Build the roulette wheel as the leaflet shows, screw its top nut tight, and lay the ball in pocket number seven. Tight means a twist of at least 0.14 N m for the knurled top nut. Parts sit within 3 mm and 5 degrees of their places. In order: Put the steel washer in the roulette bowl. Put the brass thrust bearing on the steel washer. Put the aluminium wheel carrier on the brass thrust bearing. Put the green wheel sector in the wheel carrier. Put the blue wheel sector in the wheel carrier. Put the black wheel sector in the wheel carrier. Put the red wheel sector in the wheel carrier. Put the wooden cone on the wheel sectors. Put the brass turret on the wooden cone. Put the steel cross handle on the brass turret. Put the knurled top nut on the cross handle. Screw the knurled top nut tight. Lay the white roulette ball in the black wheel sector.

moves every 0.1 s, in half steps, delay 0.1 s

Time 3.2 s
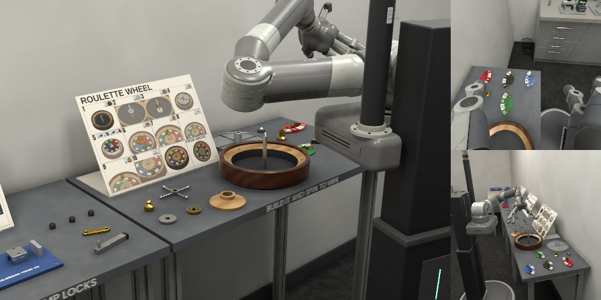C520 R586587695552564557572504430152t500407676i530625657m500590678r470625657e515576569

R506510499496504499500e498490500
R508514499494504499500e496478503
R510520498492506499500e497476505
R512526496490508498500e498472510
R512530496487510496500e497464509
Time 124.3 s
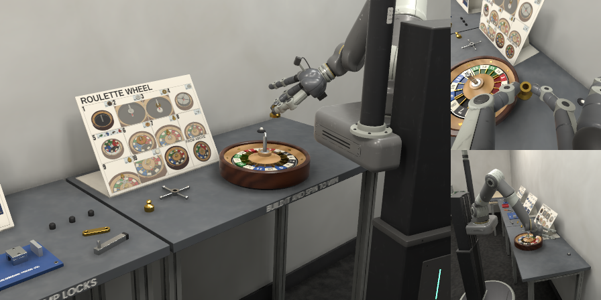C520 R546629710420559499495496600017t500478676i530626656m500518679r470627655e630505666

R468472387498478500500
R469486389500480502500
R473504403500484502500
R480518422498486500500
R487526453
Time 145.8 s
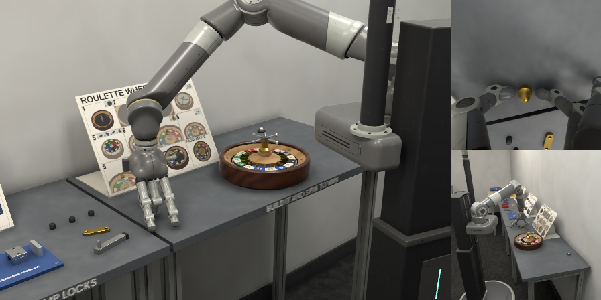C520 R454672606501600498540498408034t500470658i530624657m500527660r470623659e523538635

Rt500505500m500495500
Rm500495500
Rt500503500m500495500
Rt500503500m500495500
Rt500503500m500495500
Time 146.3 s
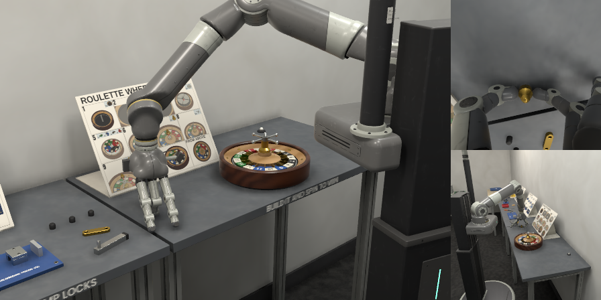C520 R454672606500600498540498408023t500475658i530624657m500521660r470622660e523538635

Rt500501499i500498502m500495498r500502498
Rt500504497i500493506m500491494r500499501
Rt500507496m500486492r500495504
Ri500492506m500488493r500492506
Rt500509496i500492506m500487494r500492506
R500492502i500492506r500492506
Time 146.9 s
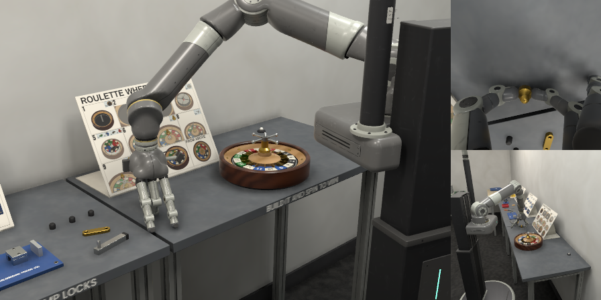C520 R454672606501600498540498408020t500475657i530618662m500519659r470617664e523538635

R500484502i500492505r500492505
R500474500t500508497i500492505m500486494r500493505
R500468498i500492505r500495503
R500470500i500492505r500495503
R500478502i500492505r500499501
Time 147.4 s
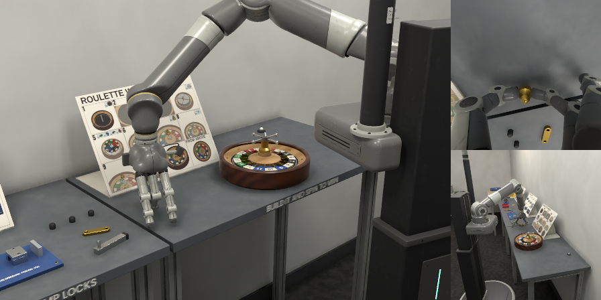C520 R453667606500600498540498408019t500476657i530606670m500519659r470607671e525535635

Ri500493503r500498501
R500496500
Ri500497501r500500499
Ri500497501r500499500
Ri500498501r500497501
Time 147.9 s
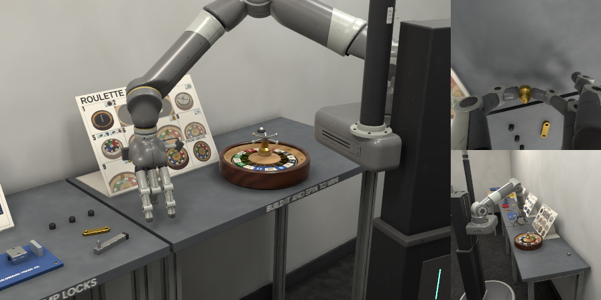C520 R453664607500600498540498408019t500476657i530597675m500519660r470603673e526533635

Rr500494503
R502498500
R505484503r500495502
R512468510500498500500
R530458526500496500500
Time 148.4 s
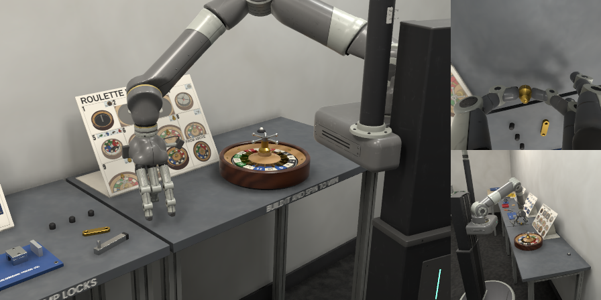C520 R454662607500600498540498408019t500476657i530595676m500519660r470596676e526532635

R551452541500492500500
R569452554500490500500
R581454564500488498500
R586456570500488498500
R586458570500488498500
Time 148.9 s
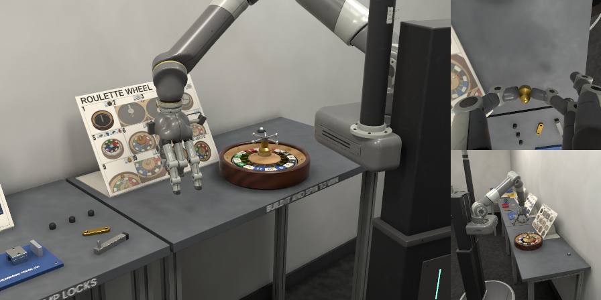C520 R471649621500600499548499412019t500476657i530595676m500519660r470595676e540517644

R586460570500488498500
R584460570500488498500
R586458570500488498500
R586458570500488498500e590460520
R586462570500488498500
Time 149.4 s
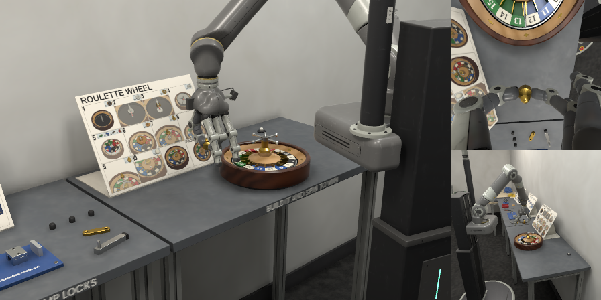C520 R494638640500600499558499419019t500476657i530595676m500519660r470595676e564502651

R588468571500488498500
R588474573500488498500
R588480573500488498500
R590490573500488498500
R586500572500488500500
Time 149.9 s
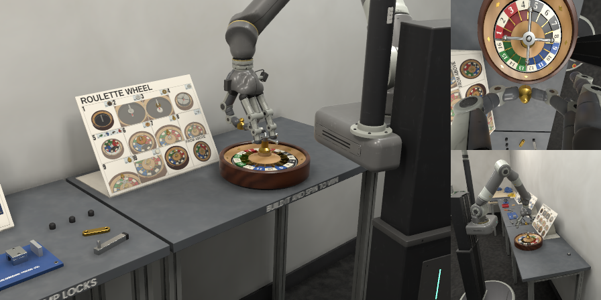C520 R519630660500600499568499426019t500476657i530595676m500519660r470595676e587493652

R574512561500490500500
R560522547500494498500
R535526529500496498500
R514524512
R503514504
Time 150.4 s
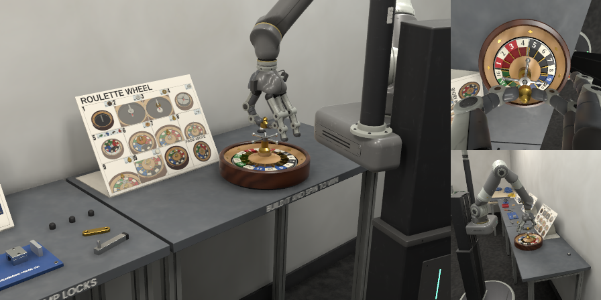C520 R535635673500600498573499432019t500476657i530595676m500519660r470595676e600494656

R500504500
hold
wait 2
R500506500t500512495m500481490
R500514500498500502500t500512494m500480489
R500514500t500513494m500479489
